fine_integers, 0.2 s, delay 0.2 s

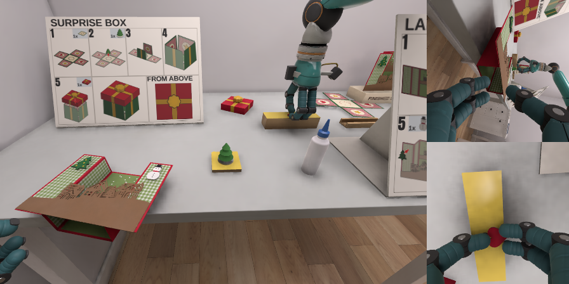R 513 -424 35, 0 0 -100, -93 38 0, 11, tips 0 -17 129, 12 10 130, -12 12 131. L 382 140 48, 36 -90 -26, 10 -25 96, 20, tips 0 19 146, 12 -18 146, -12 -18 147. Base. Head -24 34. Camera 189 -36 257, 76 -34 -56, -41 -91 0
51264,-42367,3534,17523,-26074,-58,1110,0,-1733,12945,1152,952,13022,-1152,1222,13104,38168,13991,4782,18134,3483,2681,1978,0,1894,14558,1152,-1802,14635,-1151,-1785,14695,0,0,0,-4190,5949

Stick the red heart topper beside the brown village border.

51298,-42250,3739,17525,-26064,-70,0,0,-1537,12849,1152,821,12937,-1151,930,13000,38164,13992,4782,18134,3482,2681,1982,0,1905,14556,1151,-1814,14630,-1151,-1796,14690,-21,7,1,-4186,5949
